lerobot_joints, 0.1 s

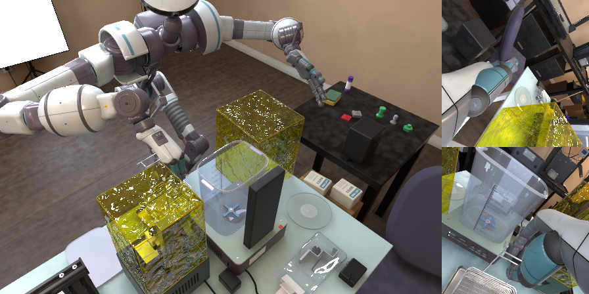R joints 110 83 -63 132 64 -73 51, 632 -352 206, 7 -1 -100, 100 2 7, 18, tips 22 38 153, 30 77 154, 6 77 154. L joints 49 74 -1 138 71 -53 126, 629 221 289, 33 -91 -25, -77 -41 49, 35, tips 72 -128 91, 38 -177 120, 6 -189 125. Torso joints 286. Camera 1220 -683 934, -55 49 -68, 66 75 1
{"right_j1.pos": 109.9, "right_j2.pos": 82.5, "right_j3.pos": -63.2, "right_j4.pos": 132.1, "right_j5.pos": 64.5, "right_j6.pos": -72.7, "right_j7.pos": 50.9, "right_grip.pos": 15, "right_thumb_x.pos": 21.5, "right_thumb_y.pos": 38.4, "right_thumb_z.pos": 153.4, "right_index_x.pos": 29.8, "right_index_y.pos": 76.9, "right_index_z.pos": 154.2, "right_middle_x.pos": 5.8, "right_middle_y.pos": 77.0, "right_middle_z.pos": 153.9, "left_j1.pos": 49.4, "left_j2.pos": 73.7, "left_j3.pos": -0.9, "left_j4.pos": 138.4, "left_j5.pos": 70.7, "left_j6.pos": -52.9, "left_j7.pos": 125.7, "left_grip.pos": 30, "left_thumb_x.pos": 72.1, "left_thumb_y.pos": -127.7, "left_thumb_z.pos": 91.4, "left_index_x.pos": 37.7, "left_index_y.pos": -177.2, "left_index_z.pos": 119.6, "left_middle_x.pos": 6.2, "left_middle_y.pos": -189.2, "left_middle_z.pos": 125.4, "t1.pos": 286.3}

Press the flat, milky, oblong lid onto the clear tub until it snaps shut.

{"right_j1.pos": 110.0, "right_j2.pos": 82.5, "right_j3.pos": -63.2, "right_j4.pos": 132.1, "right_j5.pos": 64.5, "right_j6.pos": -72.7, "right_j7.pos": 50.9, "right_grip.pos": 15, "right_thumb_x.pos": 21.6, "right_thumb_y.pos": 38.7, "right_thumb_z.pos": 153.4, "right_index_x.pos": 29.8, "right_index_y.pos": 77.2, "right_index_z.pos": 154.2, "right_middle_x.pos": 5.8, "right_middle_y.pos": 76.8, "right_middle_z.pos": 153.5, "left_j1.pos": 49.4, "left_j2.pos": 73.7, "left_j3.pos": -0.9, "left_j4.pos": 138.4, "left_j5.pos": 70.7, "left_j6.pos": -52.9, "left_j7.pos": 125.7, "left_grip.pos": 29, "left_thumb_x.pos": 72.2, "left_thumb_y.pos": -127.6, "left_thumb_z.pos": 91.4, "left_index_x.pos": 37.7, "left_index_y.pos": -177.3, "left_index_z.pos": 119.5, "left_middle_x.pos": 6.2, "left_middle_y.pos": -189.2, "left_middle_z.pos": 125.4, "t1.pos": 286.3}
